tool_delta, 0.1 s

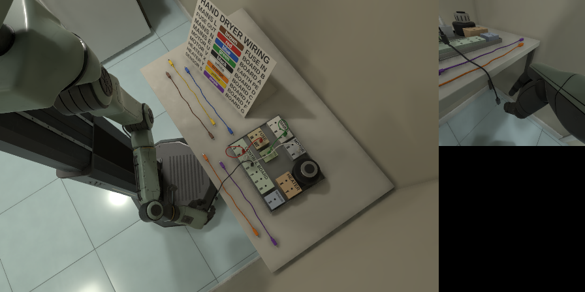R -145 1224 98, 30 86 41, 81 0 -59, 9, tips 19 36 148, 21 76 150, 8 52 89, -13 48 80. Base. Camera 2045, -8 96 28, 100 8 0

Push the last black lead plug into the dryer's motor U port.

R507502523488496515501t500499500i500500500m500500500r500500500
